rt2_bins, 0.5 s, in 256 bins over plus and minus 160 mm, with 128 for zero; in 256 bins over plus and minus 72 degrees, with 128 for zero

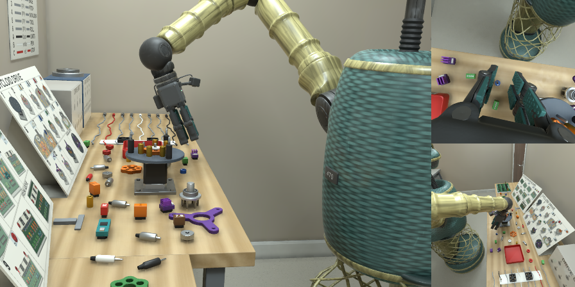R 490 -288 113, -39 8 -92, 18 98 0, 33. Camera 668 894 375, -21 -95 -23, -98 20 5

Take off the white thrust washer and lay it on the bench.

0 164 172 192 128 138 195 179
